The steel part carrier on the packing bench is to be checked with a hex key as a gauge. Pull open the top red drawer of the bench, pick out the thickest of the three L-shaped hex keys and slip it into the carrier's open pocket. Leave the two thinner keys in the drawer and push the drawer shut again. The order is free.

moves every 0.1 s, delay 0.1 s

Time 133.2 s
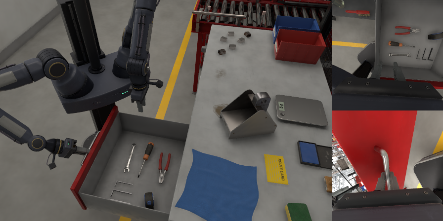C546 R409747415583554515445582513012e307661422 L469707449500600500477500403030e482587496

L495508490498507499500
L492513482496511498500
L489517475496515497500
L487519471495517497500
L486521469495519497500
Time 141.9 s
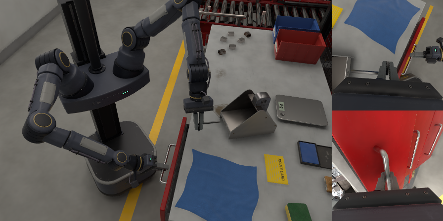C546 R499747394582554517444582513012e385670391 L533701414506591458401500486008e518607504

R520499495 L551489519500498500500
R517499496 L545490516500498500500
R515499496 L535492512500498499500
R514499497 L524495509
R508499498 L511497505
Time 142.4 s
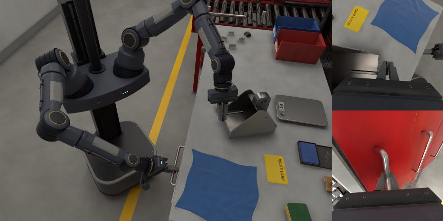C546 R509747391582554517444582513012e396671393 L557697422507591459402500483008e525612513

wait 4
L499499500
hold
hold
hold
L506506502
L512513503
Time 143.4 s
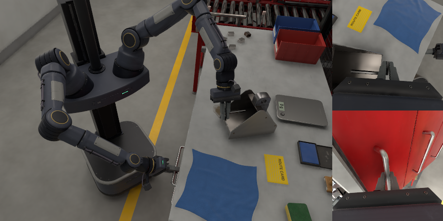C546 R510747391582554517444582513012e398671394 L558696422508591459402500482008e526612513

L516519505
L516519505499501500500
L513515504
L509512503500500500500
L506510502
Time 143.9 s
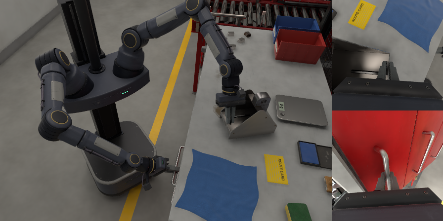C546 R510747391582554516444582513012e398671394 L566705424507591458401500483008e530619513

L505510502
L504506501
hold
hold
L499499501
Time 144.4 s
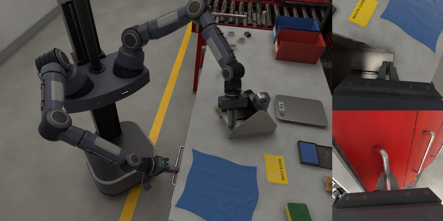C546 R510747391582554516444582513012e398671394 L568709424507591458401500483008e532622512

R503499499500501499522 L499499501500500500514
hold
hold
hold
hold
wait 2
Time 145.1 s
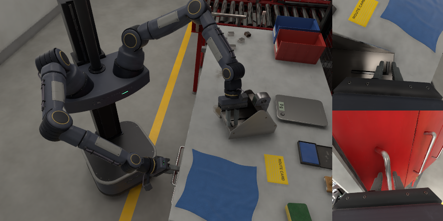C546 R511747391583554516444582513034e399671394 L568709424507591458401500483022e532622512

L499499501
R498499501
hold
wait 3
R498499500 L498499500
hold
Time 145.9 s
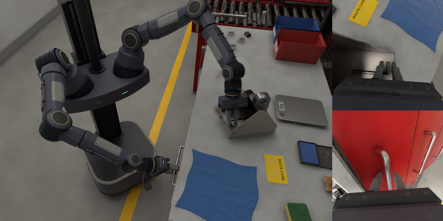C546 R511747391583554516444582513034e398671394 L568709424507591458401500483022e532622512

hold
L498498500
hold
hold
R492495499 L497491503
R483489497500500500507 L495481505
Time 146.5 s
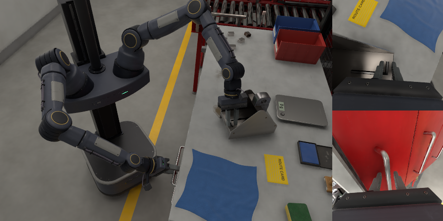C546 R511747391583554516444582513034e398671394 L568708424507591458401500483022e531622512

R472481494 L488472509
R465477493500500500527 L482468513500500500524
R461474493 L478463516e485475520
R463476494500499500518 L479464516500500500538
R470481495 L483470513
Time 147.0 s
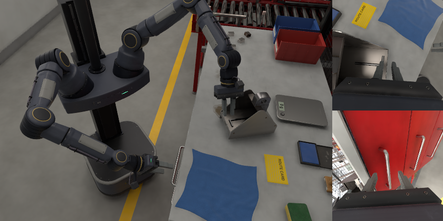C546 R497738388583554515444582513061e384662390 L562695429507591458401500483022e526611519

R479486496 L488478509
R490492499 L493488504
R497497500
hold
hold
